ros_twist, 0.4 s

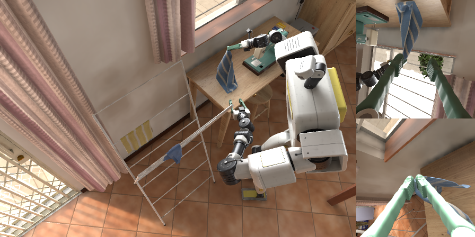R 372 -659 1070, 82 -22 -53, -55 -58 -60, 2. L 326 -214 1027, 19 -92 -34, 98 20 0, 50. Camera 555 772 2408, 8 -51 -85, -99 -10 -4

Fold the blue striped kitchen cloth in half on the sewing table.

right_twist: {linear: {x: 0.000, y: 0.000, z: 0.000}, angular: {x: 0.00, y: 0.00, z: 0.00}}
right_gripper: {position: 0.000}
left_twist: {linear: {x: 0.001, y: 0.000, z: 0.000}, angular: {x: 0.00, y: 0.00, z: 0.00}}
left_gripper: {position: 0.050}
